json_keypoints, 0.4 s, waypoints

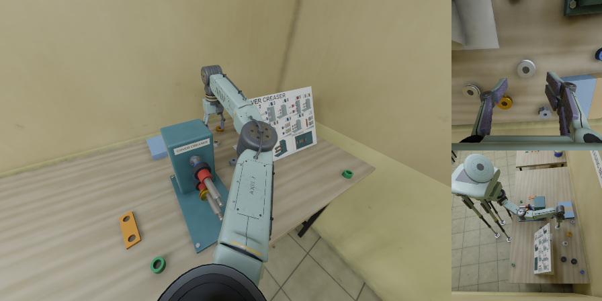R 892 -93 104, 3 0 -100, -22 98 -1, 72. Base. Head -12 40. Camera 239 -17 505, 75 -15 -64, -20 -98 0
{"arm": {"points": [888.2, -92.6, 224.0, 901.9, -137.9, 104.5, 881.9, -48.2, 103.6]}, "base": [0.0, 0.0, 0.000], "head": [-0.202, 0.700]}

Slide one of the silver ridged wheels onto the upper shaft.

{"arm": {"points": [892.7, -96.9, 140.8, 903.8, -141.4, 20.8, 881.2, -52.4, 20.8]}, "base": [0.0, 0.2, 0.000]}
